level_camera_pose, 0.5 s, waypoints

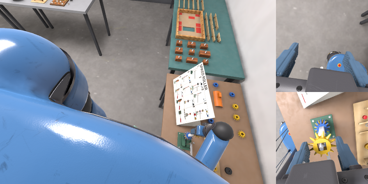R 349 736 104, 2 99 10, 97 0 -23, 56. L -365 690 334, 8 91 41, 98 0 -19, 94. Base. Camera 1747, 0 89 45, 100 0 0
R587684276502599510597500477056 L409673333508591541598500481094 B500500500

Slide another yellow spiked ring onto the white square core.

R587687276502600508597500477050 L409672333508591541598500481094
